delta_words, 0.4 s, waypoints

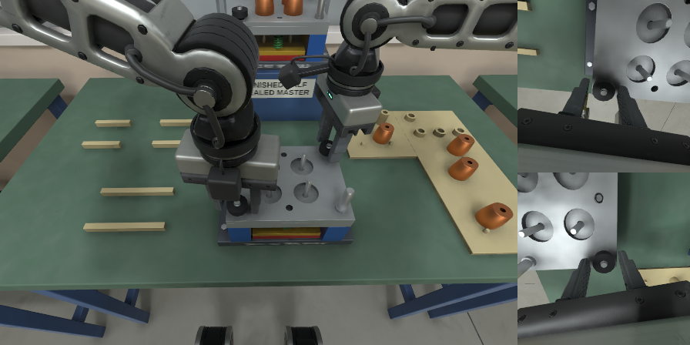R 126 306 301, 0 100 0, -19 0 98, 43. L -32 306 183, 0 100 0, 99 0 -11, 43. Base. Head 0 52. Camera 419, 0 79 62, 100 0 0

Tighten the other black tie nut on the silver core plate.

R right 0 ccw 28 L up 1 ccw 28 B500500500 E500500
